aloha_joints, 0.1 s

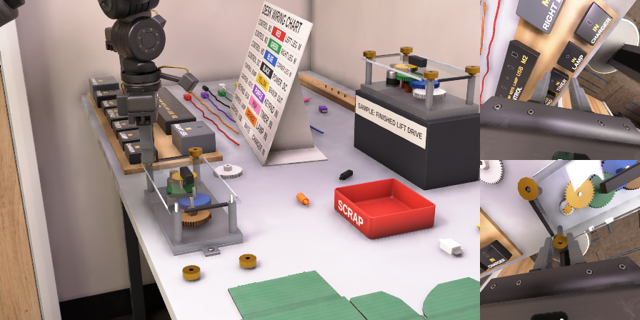R joints 118 13 -121 128 -55 8 -147, 401 -122 889, 0 0 -100, -23 -97 0, 25. L joints 119 29 -111 125 -70 17 -66, 434 191 953, 0 0 -100, -94 -33 0, 35. Torso joints 655. Base. Camera 251 -1207 1272, 27 90 -35, 95 -30 -3
[2.085, 0.502, -1.934, 2.189, -1.224, 0.305, -1.149, 0.32, 2.059, 0.226, -2.113, 2.230, -0.963, 0.137, -2.570, 0.23, 0.655, 0.000, 0.000, 0.000]

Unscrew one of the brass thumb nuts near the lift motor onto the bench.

[2.085, 0.502, -1.934, 2.189, -1.224, 0.304, -1.149, 0.32, 2.060, 0.224, -2.111, 2.229, -0.963, 0.140, -2.565, 0.36, 0.656, 0.000, 0.000, 0.000]
